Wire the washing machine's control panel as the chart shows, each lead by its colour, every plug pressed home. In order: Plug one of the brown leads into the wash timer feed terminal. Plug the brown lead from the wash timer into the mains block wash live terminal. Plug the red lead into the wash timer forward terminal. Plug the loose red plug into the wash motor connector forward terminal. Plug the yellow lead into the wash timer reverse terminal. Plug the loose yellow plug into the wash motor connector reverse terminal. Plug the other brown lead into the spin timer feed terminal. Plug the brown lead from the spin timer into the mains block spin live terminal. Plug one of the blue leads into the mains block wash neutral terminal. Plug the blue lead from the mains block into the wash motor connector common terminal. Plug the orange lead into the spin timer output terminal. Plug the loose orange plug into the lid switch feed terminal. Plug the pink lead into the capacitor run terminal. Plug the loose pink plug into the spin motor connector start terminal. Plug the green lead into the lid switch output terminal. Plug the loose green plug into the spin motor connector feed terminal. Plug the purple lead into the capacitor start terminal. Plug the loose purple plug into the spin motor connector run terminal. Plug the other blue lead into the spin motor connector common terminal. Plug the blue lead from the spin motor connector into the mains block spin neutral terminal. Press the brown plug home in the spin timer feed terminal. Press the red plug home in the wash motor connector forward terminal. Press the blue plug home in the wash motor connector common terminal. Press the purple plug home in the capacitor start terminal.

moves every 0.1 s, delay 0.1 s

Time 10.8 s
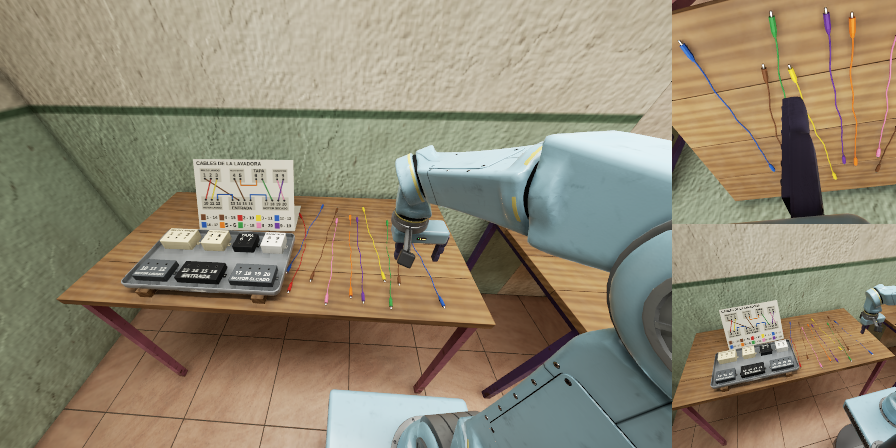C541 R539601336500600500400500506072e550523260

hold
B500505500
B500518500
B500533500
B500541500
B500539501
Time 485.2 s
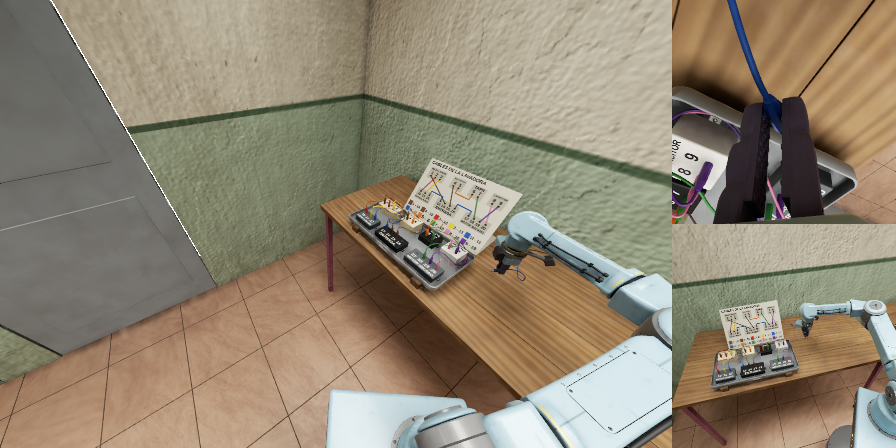C541 R642655370514599501479504402009e645600288

R509473496496490487500e491477501
R508472496498490486500e493479497
R506472496499490485500e495480494
R504474495500490485500e496482491
R504475495501490486500e496484488
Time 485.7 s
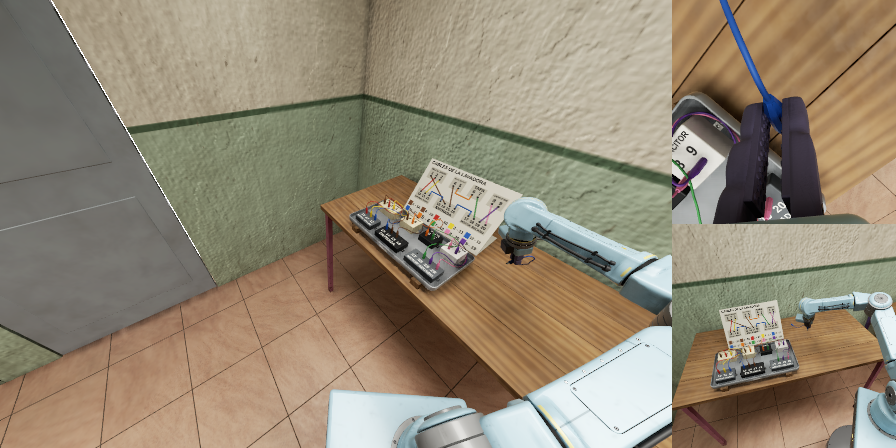C541 R646640367539592501499502400009e641588287

R504474494502490486500e497486487
R504474494502491485500e498487486
R504474495502490485500e498488486
R505475494501490485500e499491485
R505474494501490485500e499492484
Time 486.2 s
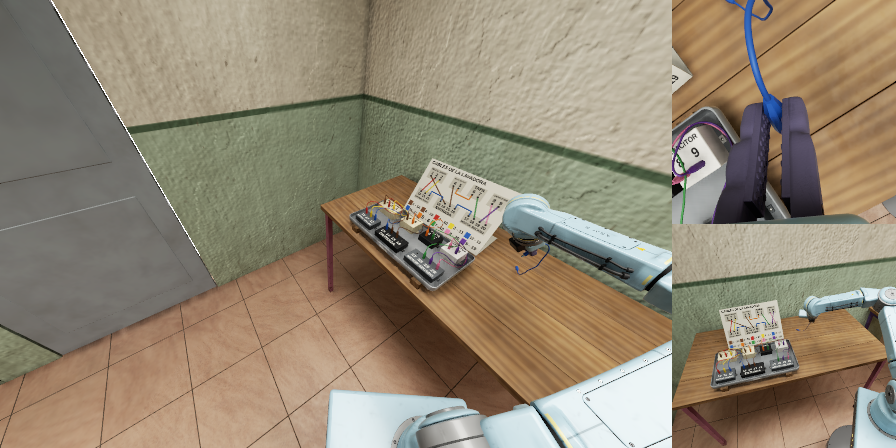C541 R648626364562578514519503402009e639580280

R504474494502491486500e500493484
R501476494503491487500e501494483
R499478493503492489500e501496483
R497480492504493490500e500497483
R496480492504494490500e500497483
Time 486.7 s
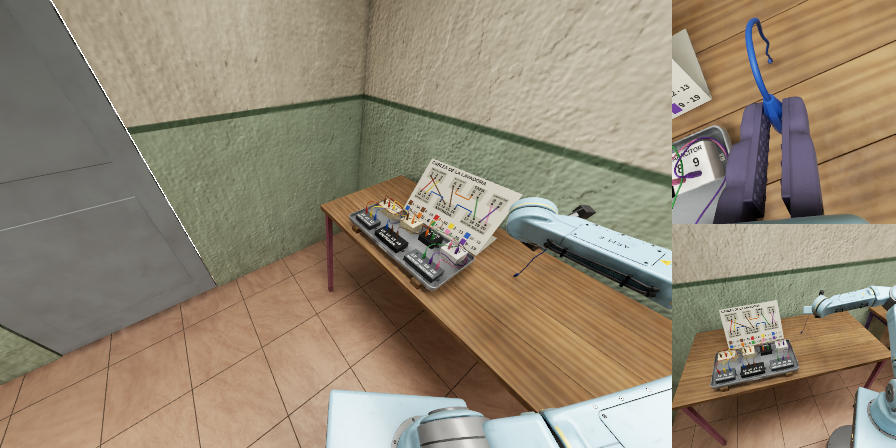C541 R649613361575560528535501406009e639576271

R495479492504493490500
R495480492504493490500
R495480492505494491500e501500483
R495479491504494491500e502502483
R495481491503494492500
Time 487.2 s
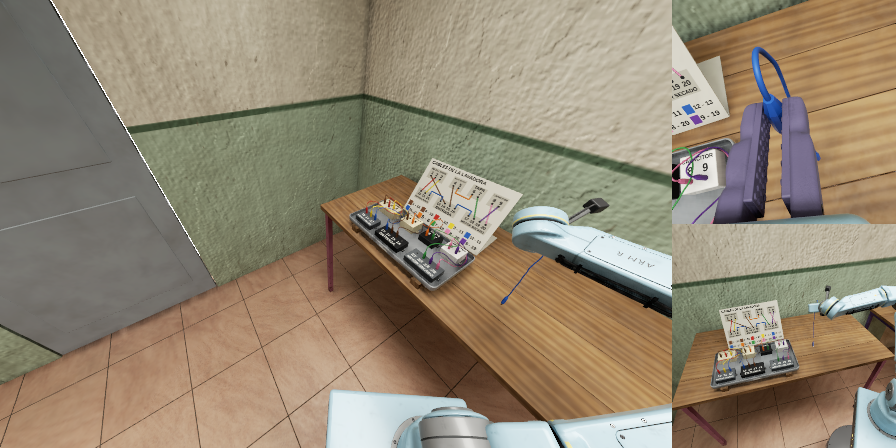C541 R646601356580543542546501411009e640575262

R494484491503493493500
R493489490502494496500
R493492489501494499500
R492492490500494500500e503506484
R492493490500495500500e502506486
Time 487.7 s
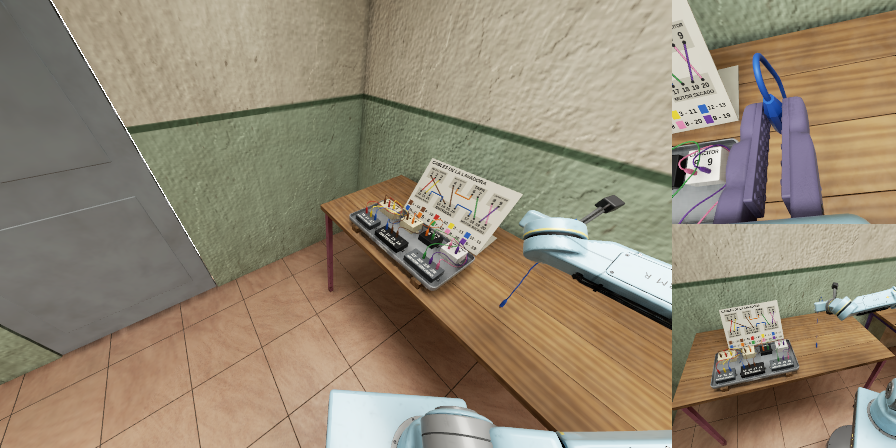C541 R642594351577535553557500418009e640576252

R494495492500496500500
R495496495500497500500
hold
hold
R500500500
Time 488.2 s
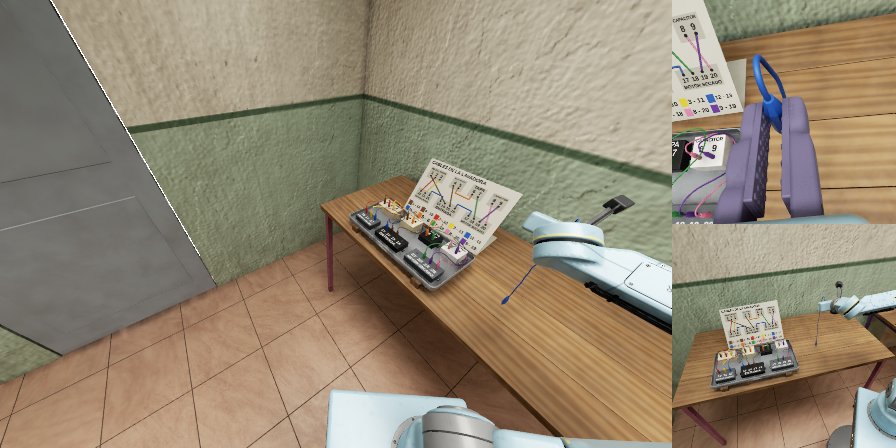C541 R640592348574535557561500421009e641578247

hold
hold
hold
R500499500
R500498500
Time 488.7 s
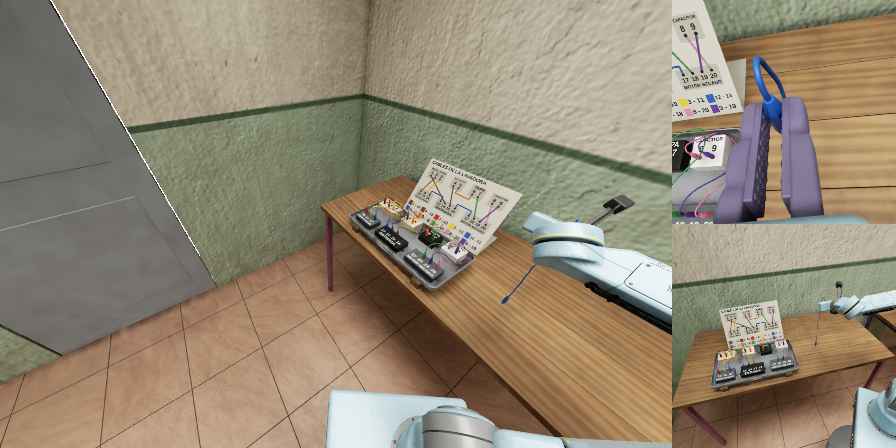C541 R640592348574535557561500421009e641578247

hold
hold
hold
hold
hold
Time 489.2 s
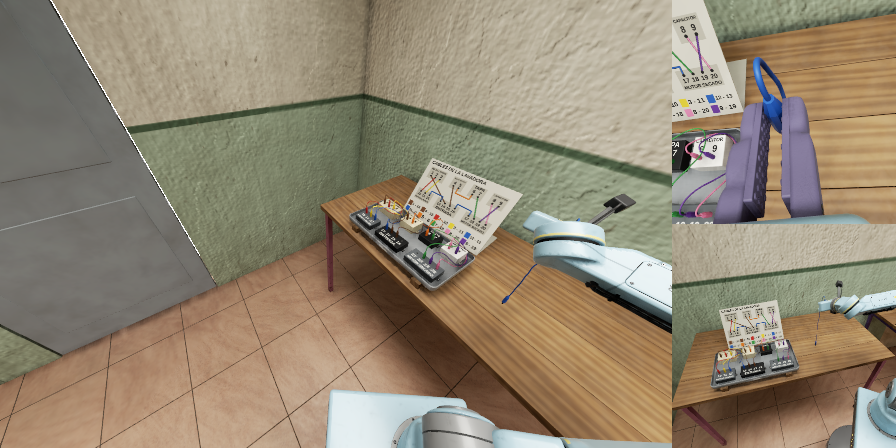C541 R640591348574535557561500421009e641577247

hold
hold
hold
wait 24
R500502498500499500500
R500505496500498500500
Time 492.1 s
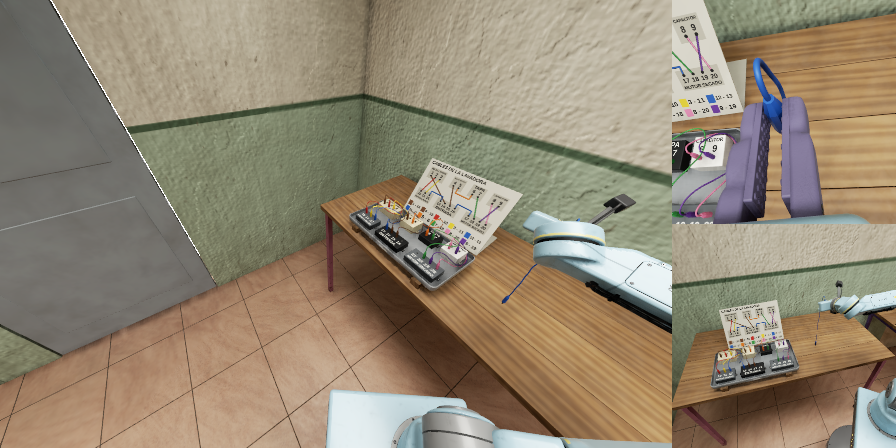C541 R640591348574535557561500421009e641577247

R500507493500497500500
R500509490500496500500
R501511489500495500500e508521485
R501511489500496500500e508522486
R500511491500497500500
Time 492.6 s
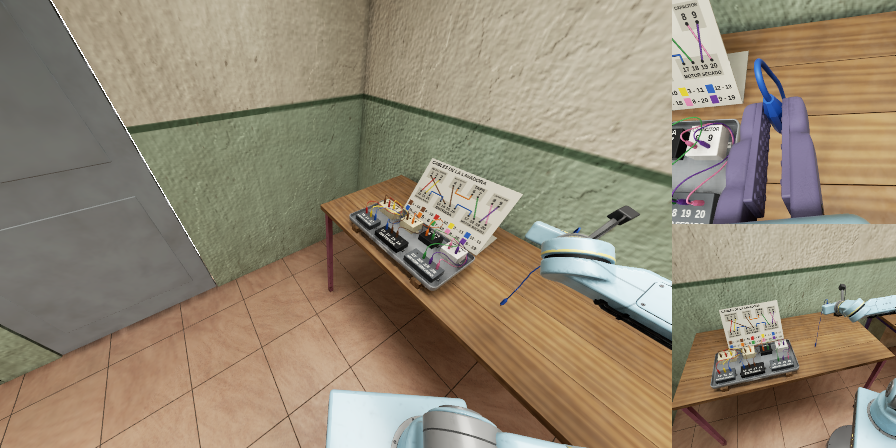C541 R640596344570535562566500425009e643585241

R499511493500497500500
R499512497
R498513502500499500500
R496514507e505508510
R495515509e505507514
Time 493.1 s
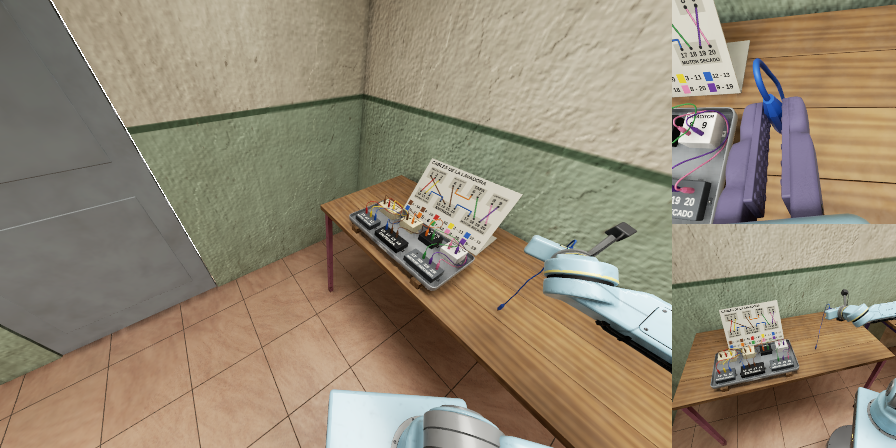C541 R639602341568535565569500428009e646592238

R493515513e504503519
R491515516e503501523
R491516517e503501525
R491516517e503502525
R487517520500499500500e503503530
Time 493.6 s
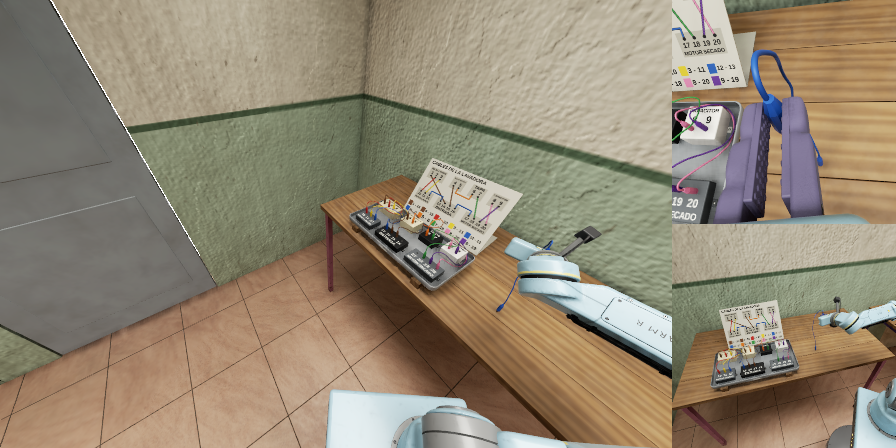C541 R635610348568535565569500428009e648594248

R484518524500498500500e502504535
R481519526500498500500e501504538
R480519526500498500500e499506540
R479519526500498500500e498507539
R478520526500497500500e497509539
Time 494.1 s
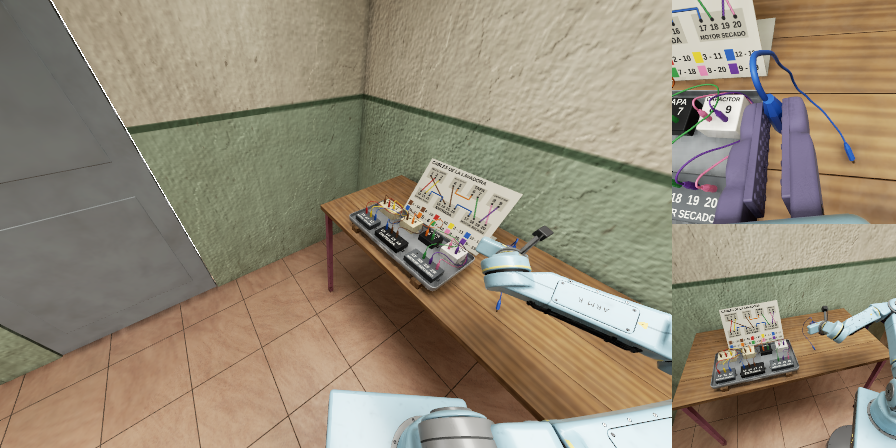C541 R627620361566535567571500430009e648597267

R477520527500497500500e495511539
R478519528500497500500e494512539
R477519529500496500500e492513539
R477519528500496500500e491514537
R476520527500497501500e490516536
